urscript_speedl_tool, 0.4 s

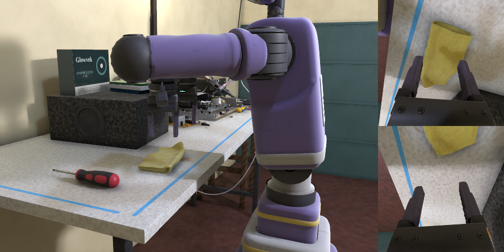R -13 197 979, 0 100 0, -97 0 25, 50. L -63 198 807, 1 100 -1, -100 1 7, 50. Camera 298, 0 22 98, 100 0 0

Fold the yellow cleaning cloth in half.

speedl(in_tool([-0.017, -0.001, -0.001, 0.00, 0.00, 0.00]), a=5) # right
rq_move(66) # right
speedl(in_tool([-0.025, 0.003, 0.004, -0.01, -0.01, -0.41]), a=5) # left
rq_move(67) # left
